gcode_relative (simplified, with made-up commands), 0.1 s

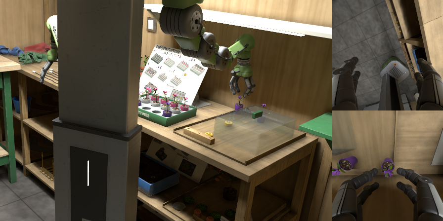R 694 -364 962, 12 -6 -99, 43 90 0, 41, tips 19 -29 146, 18 28 147, -18 29 146, -18 -29 146. L 333 460 981, 0 0 -100, 64 -77 0, 126, tips 18 74 147, 18 -74 147, -18 -74 147, -18 74 147. Base. Camera -1144 -560 1473, 90 29 -33, 33 -94 8

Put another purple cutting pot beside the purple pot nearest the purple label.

T1 G91 G1 X1.0 Y0.4 Z-3.0 A0.0 B0.0 C0.0 S40.9
